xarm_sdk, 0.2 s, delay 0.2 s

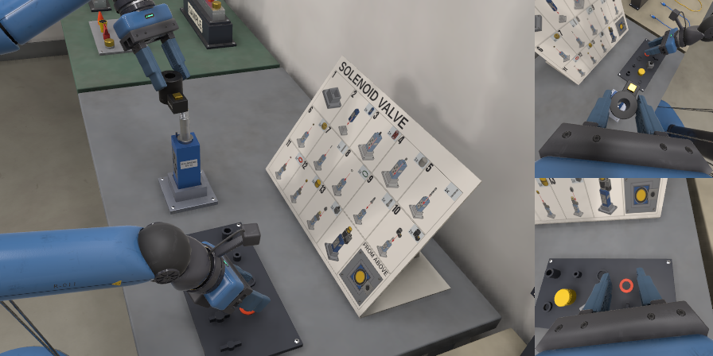R 528 -219 51, 64 8 -76, 12 -99 0, 44. L 514 121 264, 23 -60 -77, -93 -37 1, 43. Base. Camera 284 -674 709, 38 68 -63, 90 -44 7
right.set_servo_cartesian([528.2, -218.9, 51.1, -180.0, -40.1, 7.1])
right.set_gripper_position(402)
left.set_servo_cartesian([514.5, 121.2, 264.4, 179.6, -40.0, -68.2])
left.set_gripper_position(388)
base.move(0.0, 0.0, 0.0)

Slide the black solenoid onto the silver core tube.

right.set_servo_cartesian([528.2, -219.1, 51.0, -179.9, -40.1, 7.0])
left.set_servo_cartesian([532.6, 101.7, 254.4, 179.7, -40.2, -68.2])
left.set_gripper_position(298)
base.move(0.1, 0.1, 0.0)
